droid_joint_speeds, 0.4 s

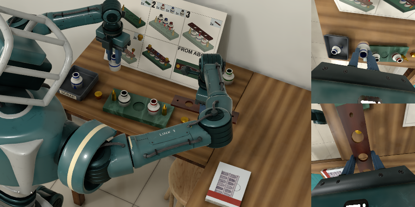R joints 98 45 -109 79 98 -78 -69, 539 -295 107, 0 0 -100, 98 20 0, 45. L joints 80 16 -73 72 76 -101 54, 542 70 146, 0 1 -100, 0 -100 -1, 23. Torso joints 357. Base. Camera -505 -719 1412, 56 33 -76, 53 -85 2

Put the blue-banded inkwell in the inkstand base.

[0.02, 0.00, 0.00, 0.00, 0.01, -0.02, 0.00, 0.64, 0.05, -0.34, -0.08, -0.02, 0.03, 0.00, 0.34, 0.83, -0.009, 0.000, 0.000, 0.000]
